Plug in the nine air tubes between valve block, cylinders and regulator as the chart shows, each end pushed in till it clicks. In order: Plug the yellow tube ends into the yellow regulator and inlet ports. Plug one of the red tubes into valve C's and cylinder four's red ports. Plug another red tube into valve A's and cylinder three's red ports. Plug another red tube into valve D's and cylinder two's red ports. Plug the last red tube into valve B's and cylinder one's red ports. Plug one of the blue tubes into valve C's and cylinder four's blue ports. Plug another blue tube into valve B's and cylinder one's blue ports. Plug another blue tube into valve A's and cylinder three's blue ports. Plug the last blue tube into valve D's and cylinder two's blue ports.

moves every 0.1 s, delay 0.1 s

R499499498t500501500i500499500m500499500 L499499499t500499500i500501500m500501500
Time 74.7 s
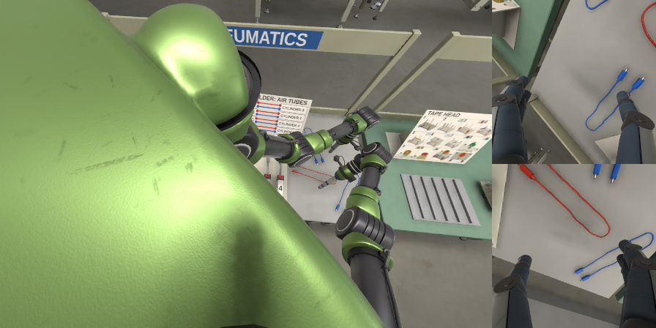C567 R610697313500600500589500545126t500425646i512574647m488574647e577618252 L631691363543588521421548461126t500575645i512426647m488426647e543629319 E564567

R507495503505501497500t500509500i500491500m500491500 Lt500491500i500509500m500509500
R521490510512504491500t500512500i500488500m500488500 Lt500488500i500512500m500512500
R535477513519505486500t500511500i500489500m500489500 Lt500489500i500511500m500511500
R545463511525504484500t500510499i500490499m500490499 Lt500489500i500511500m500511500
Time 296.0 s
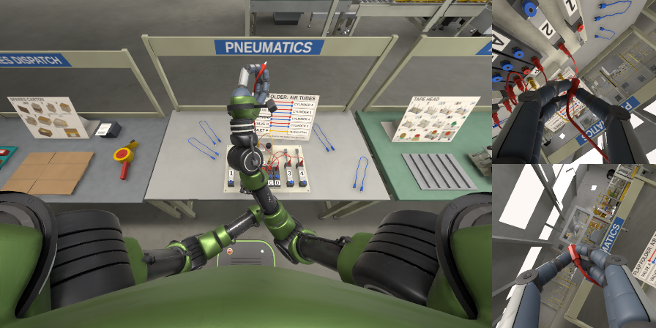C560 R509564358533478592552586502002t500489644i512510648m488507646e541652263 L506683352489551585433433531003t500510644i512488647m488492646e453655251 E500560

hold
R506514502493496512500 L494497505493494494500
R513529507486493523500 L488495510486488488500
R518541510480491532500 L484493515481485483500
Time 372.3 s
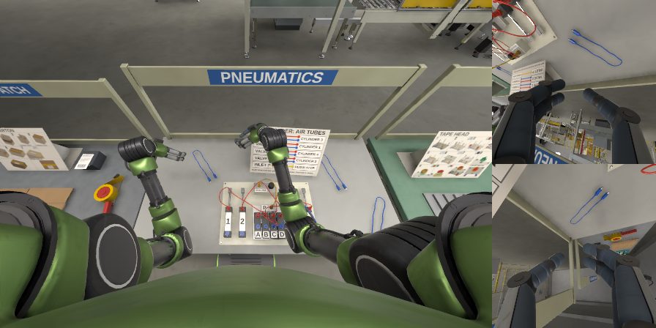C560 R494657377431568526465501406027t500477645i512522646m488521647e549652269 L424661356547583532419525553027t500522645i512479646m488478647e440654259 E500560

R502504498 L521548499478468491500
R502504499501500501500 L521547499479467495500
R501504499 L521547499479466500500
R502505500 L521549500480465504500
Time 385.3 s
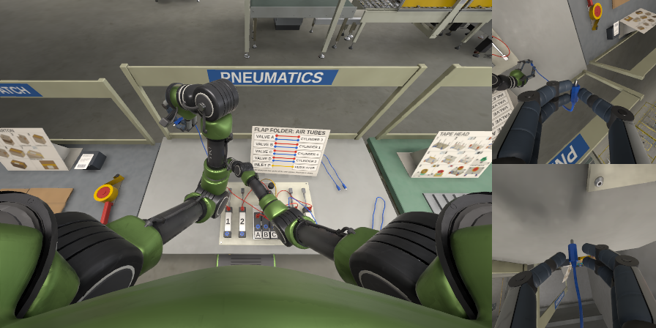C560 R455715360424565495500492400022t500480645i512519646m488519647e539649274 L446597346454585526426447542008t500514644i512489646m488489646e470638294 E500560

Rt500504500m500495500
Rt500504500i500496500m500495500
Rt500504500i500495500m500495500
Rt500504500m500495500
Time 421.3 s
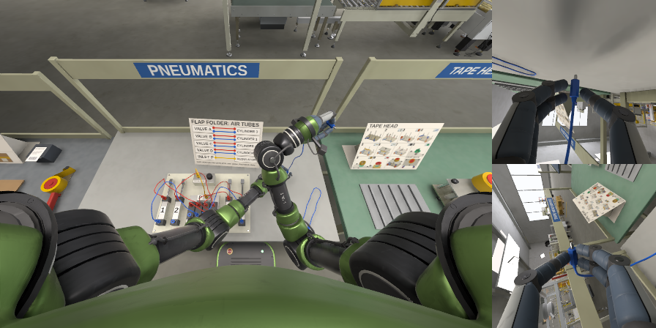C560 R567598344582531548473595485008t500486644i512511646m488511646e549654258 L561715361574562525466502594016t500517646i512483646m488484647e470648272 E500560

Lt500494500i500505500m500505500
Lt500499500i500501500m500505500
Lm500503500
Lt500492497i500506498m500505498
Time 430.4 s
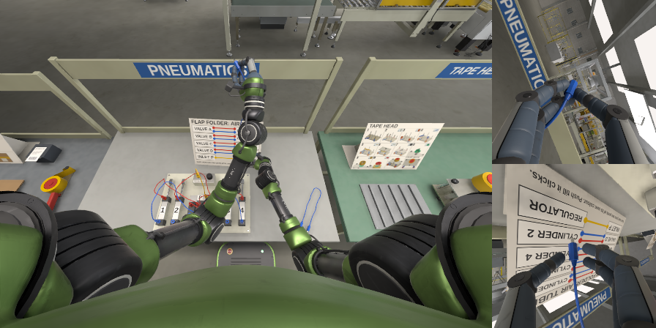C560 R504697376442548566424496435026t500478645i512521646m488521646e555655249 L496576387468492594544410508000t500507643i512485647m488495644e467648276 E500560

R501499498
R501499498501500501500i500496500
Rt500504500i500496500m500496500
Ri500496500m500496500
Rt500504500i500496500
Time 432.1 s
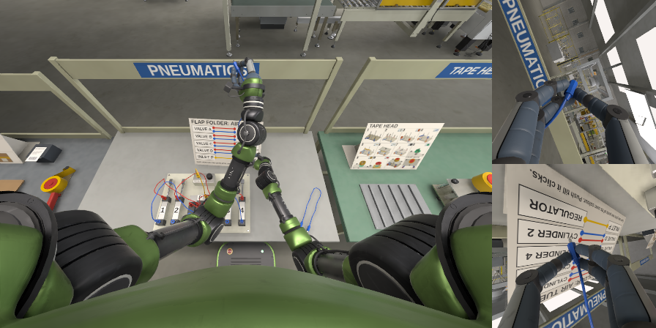C560 R504696376442548566424496435004t500489644i512511646m488509646e555655248 L494577387468495595542410510000t500507643i512485647m488495644e466648275 E500560

R484478502495498497500 L449555500480498474500
R482477502493498497500 L446559501477497470500
R483476502492497497500 L446560501476497468500
R484477502491496497500 L447559501475496467500
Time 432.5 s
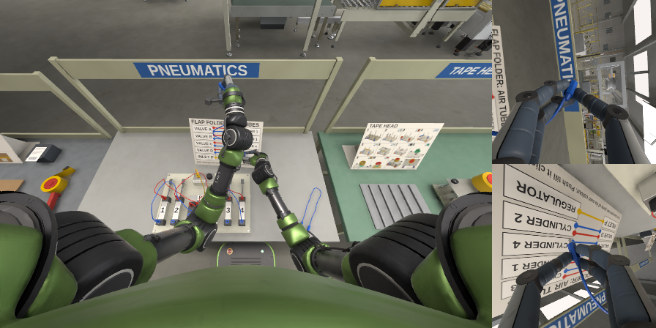C560 R499689377442553562425495434004t500489644i512511646m488509646e553655252 L478596388469525592515406531000t500507643i512485647m488495644e459651270 E500560

R485479503490494497500 L448558501474495467500
R485479503490493497500 L449557501473495467500
R485479503489492497500 L449556501472495468500
R485478503489491497500 L448556502471495469500
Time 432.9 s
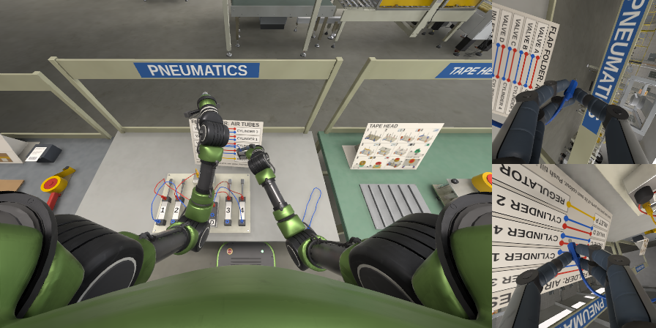C560 R494682378441562552428490431004t500489644i512511646m488509646e550654259 L460619388483561577477421557000t500507643i512485647m488495644e453652270 E500560

R485479503488490497500 L448556502470495470500
R485479503489488497500i500490496m500492497 L448557502469495470500
R485478503489487497500 L448557502469496471500
R485478503490487497500 L449556503469496471500
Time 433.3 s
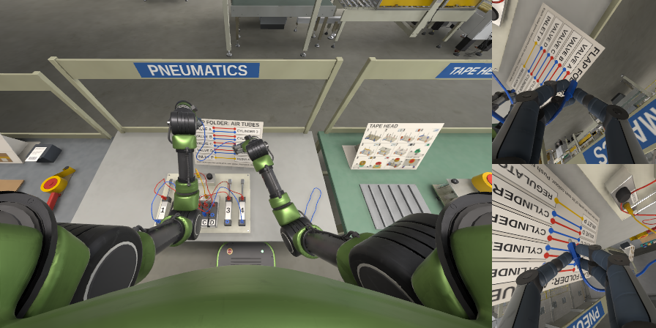C560 R488675379438570536436482425004t500489644i512511646m488509646e546652268 L442640389507586550450460577000t500507643i512485647m488495644e446650277 E500560

R486478503491487498500 L451554503469496472500
R487480502492488498500 L455549502471496474500
R490484501494490499500 L463540501475496479500
R494489500 L477524500484497487500
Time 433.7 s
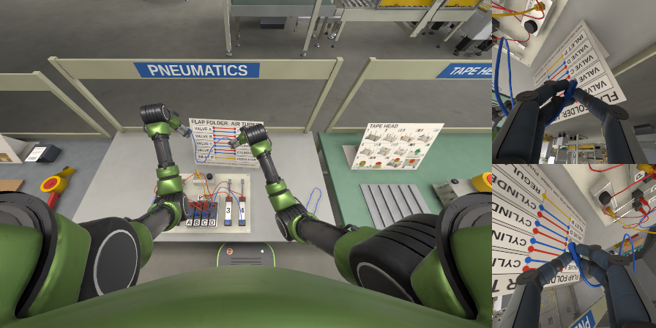C560 R483668379436575518448475418004t500489644i512511646m488509646e542648279 L425660389537591517441510580000t500507643i512485647m488495644e435643289 E500560

hold
hold
hold
hold
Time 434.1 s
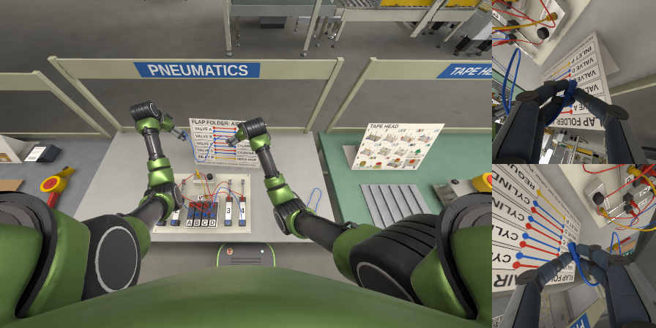C560 R482665379436576512452473416004t500489644i512511646m488509646e541646282 L420666389548588505441528576000t500507643i512485647m488495644e430639294 E500560

hold
hold
L501500500
hold
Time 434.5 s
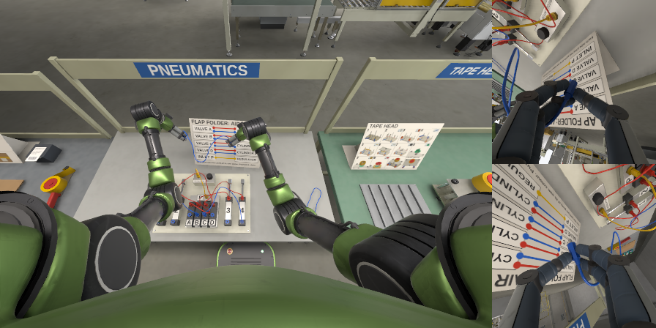C560 R481665380436576512452473417004t500489644i512511646m488509646e541646282 L420666389547588505441527576000t500507643i512485647m488495644e429639295 E500560

hold
hold
hold
B495500500
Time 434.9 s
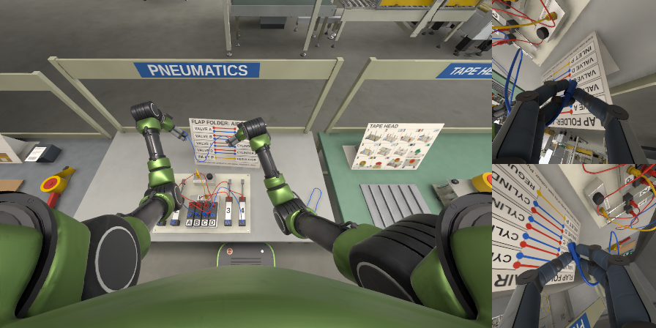C560 R482665380436576512452473417004t500489644i512511646m488509646e541646282 L420666389547588505441527576000t500507643i512485647m488495644e430640295 E500560

B485500500
B471499500
B457499500
B446499500
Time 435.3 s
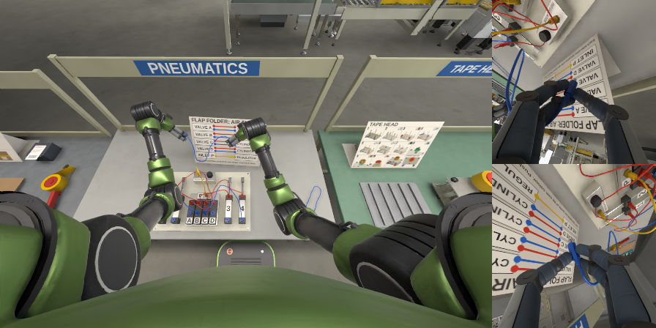C560 R482666378436576512452473417004t500489644i512511646m488509646e541646278 L420667387547588505441528576000t500507643i512485647m488495644e430639291 E500560

B439499500
B437498501
B437499501
B441499500
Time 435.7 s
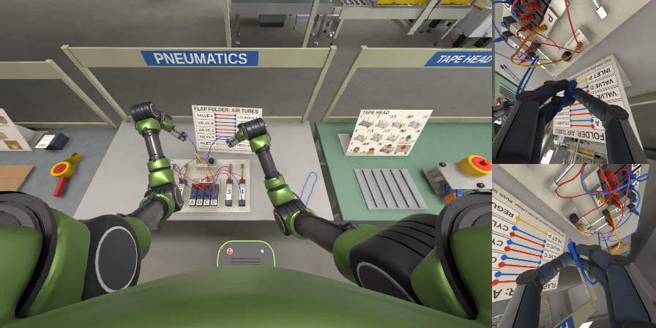C560 R481665379436576513452474416004t500489644i512511646m488509646e541647283 L420665389547588506441527576000t500507643i512485647m488495644e430640295 E500560

B449499500
B459499500
B471500500
B485500500
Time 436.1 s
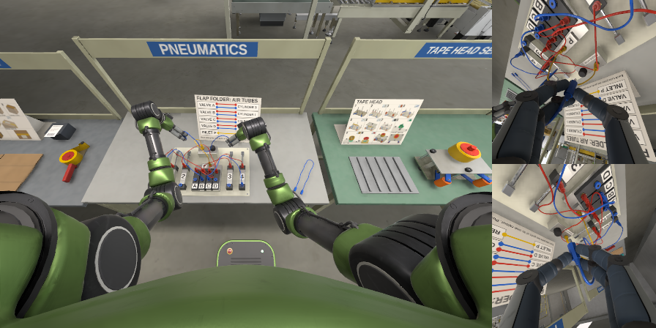C560 R481665381436576513452473416004t500489644i512511646m488509646e541646284 L420666390547588505441527576000t500507643i512485647m488495644e430639297 E500560

hold
hold
hold
hold
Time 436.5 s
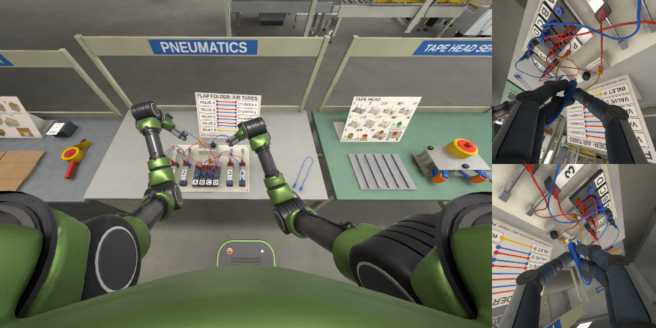C560 R482666380436576513452473417004t500489644i512511646m488509646e541646283 L420666390547588505441527576000t500507643i512485647m488495644e430639296 E500560

hold
hold
hold
hold
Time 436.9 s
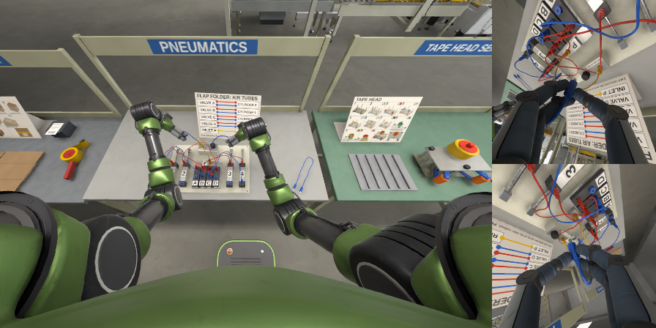C560 R482665379436576513452473416004t500489644i512511646m488509646e541646282 L420666389547588505441527576000t500507643i512485647m488495644e430640294 E500560

hold
hold
hold
hold
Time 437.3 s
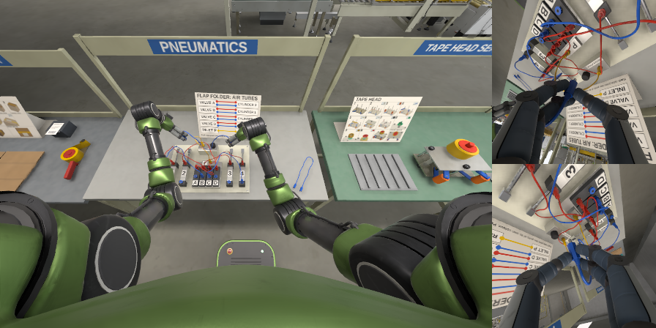C560 R482666380436576512452473417004t500489644i512511646m488509646e541646282 L420666389547588505441527576000t500507643i512485647m488495644e430639294 E500560

R501503489487504503500 L502497484489499506500
R500507482474508506500 L504497471477499512500
R500510479463511507500 L506500467467498514500
R501511479460511505500t500511496 L506506470462497512500
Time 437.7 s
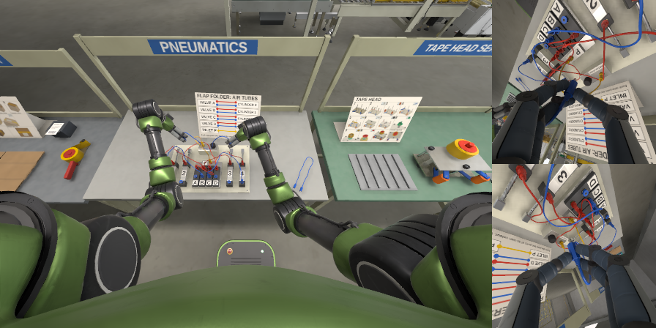C560 R481667377434575505450461423004t500489644i512511646m488509646e541645285 L420666385542590496439532572000t500506643i512485647m488496644e431639297 E500560

R501511480459511502500t500512494i500488495m500491496 L505510478461497508500
R500511479461509500500t500514494i500487495m500490496 L505514481464498505500
R499514475467507499500 L507526478477499503500
R498521469475504499500 L510542470
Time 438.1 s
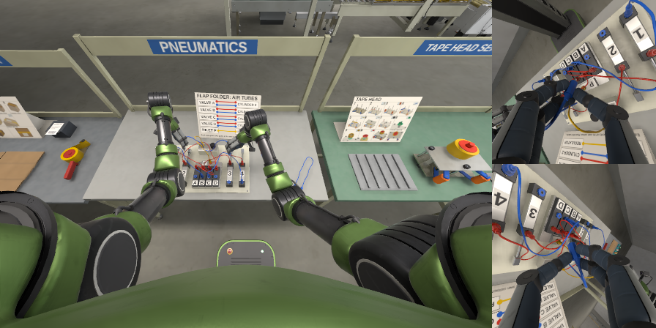C560 R481671369430568480444430457003t500490644i512511646m488509646e539640293 L421669375533584457432553551000t500506643i512485647m488496644e432631307 E500560

R496536463484502499500m500489495 L511556466493500500500
R495550460492501498500 L511560467491501499500
R495552466502501497500 L508548476495501498500
R497547476512503496500 L505532485505501498500
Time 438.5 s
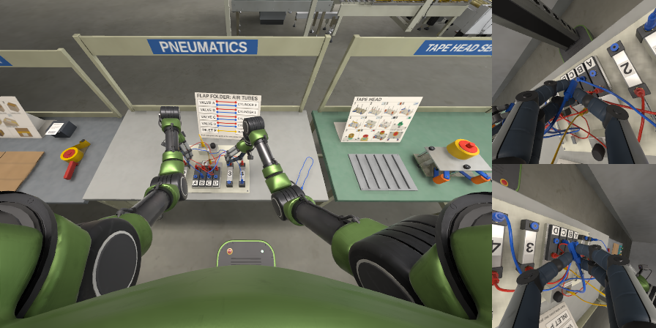C560 R479682358430563467441423477003t500490644i512511647m488509646e539641291 L424686365533577446432559543000t500506643i512485647m488496644e435635302 E500560

R497533484524504495500t500511495i500488495m500491496 L502518491519502497500
R499522487533505493500t500508496i500490496m500493497 L501512491529503495500
R499514487538503492500t500509496 L500512488536503493500
R499512487540501492500t500511495i500488495m500491496 L500513486538503491500
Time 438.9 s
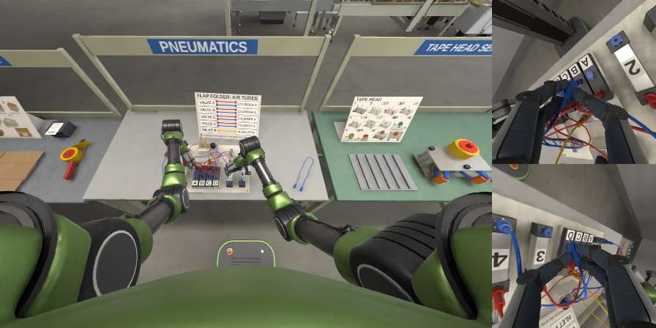C560 R478696351433573485435433463003t500490644i512511647m488509646e542649274 L426696361535583457435554554000t500506643i512485647m488496644e436643290 E500560

R499513488539498493500t500513494i500487494m500490495 L500515486536501490500
R499513490536496494500i500486494m500489495 L500516489531499491500
R499510493526496496500t500514494 L500512493522498493500
R500506496515497497500 L500507496513498496500
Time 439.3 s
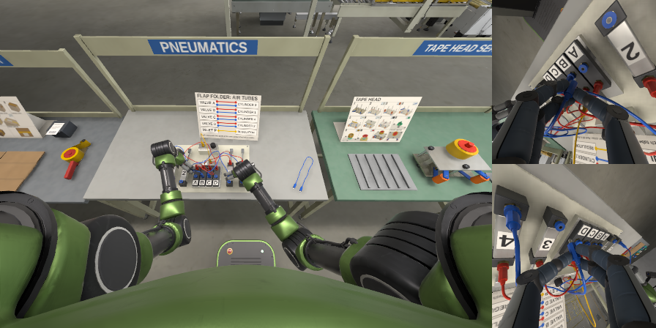C560 R478701349440578520431463438003t500490644i512511646m488509645e549654257 L425701359544590495442533574000t500506643i512485648m488496644e439653268 E500560

R500502499507499499500t500511495i500489495m500492497
Rt500509496i500490496m500494497 L500501499502499499500
hold
R501499498
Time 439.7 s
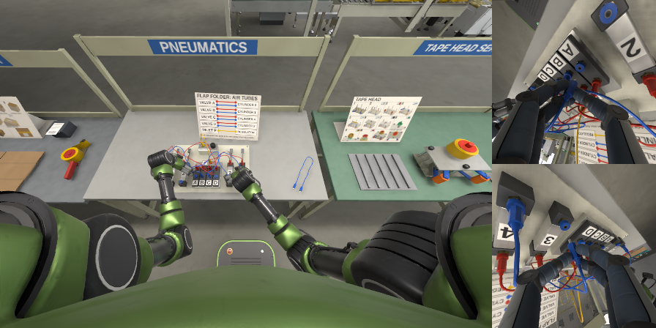C560 R477703348441576529432473432003t500490644i512511647m488509645e552655252 L425703358547588506441526577000t500506643i512485648m488496644e440654261 E500560

R501499498i500490496
hold
hold
hold
